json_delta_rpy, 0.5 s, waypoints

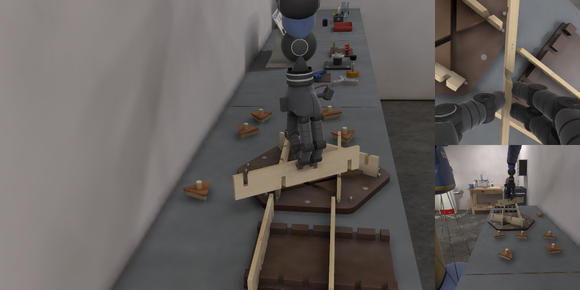R 697 130 165, -2 8 -100, -37 93 8, 3, tips 0 -13 176, 15 12 177, -15 12 178. Camera 831 1172 669, 6 -91 -40, -100 -3 -7

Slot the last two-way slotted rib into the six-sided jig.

{"arm": {"position": {"x": -7.5, "y": -128.7, "z": -1.0}, "rotation": {"roll": 0.0, "pitch": 0.2, "yaw": -50.4}, "grip": 0.00, "thumb": {"thumb_x": 0.0, "thumb_y": 23.9, "thumb_z": -12.3}, "index": {"index_x": 0.0, "index_y": -17.4, "index_z": -8.3}, "middle": {"middle_x": 0.0, "middle_y": -18.4, "middle_z": -8.6}}}
